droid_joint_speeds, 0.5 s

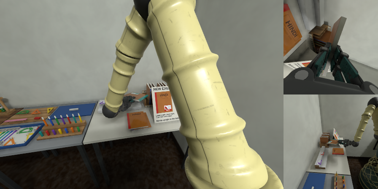R joints 148 1 15 125 -111 -75 63, 727 -287 229, 60 -77 -24, 15 -19 97, 11. Torso joints 491. Base. Head -29 28. Camera 130 -45 608, 77 -43 -47, -48 -88 0

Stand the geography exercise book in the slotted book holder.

[0.21, 0.36, -0.08, -0.40, 0.27, 0.34, -0.65, 1.00, -0.004, 0.000, 0.000, 0.000, 0.00, 0.00]
